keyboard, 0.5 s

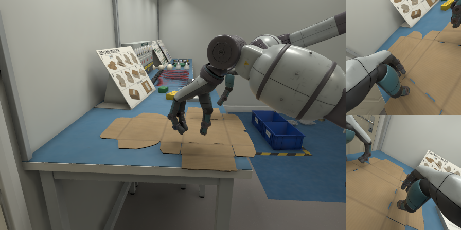R 163 249 927, -27 96 -10, -96 -26 6, 40, tips 22 28 154, 30 89 155, 6 88 155. L 62 271 670, 7 100 -3, 87 -8 -50, 45, tips 21 -25 154, 30 -91 155, 6 -91 155. Base. Camera 332, 0 32 95, 100 0 0

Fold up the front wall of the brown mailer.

R> d85 f8 s67 k3 q3 j19 L> d8 f12 w43 i2 e16 j3 z5 thumb 0 2 0 index 0 -2 0 middle 0 -3 0
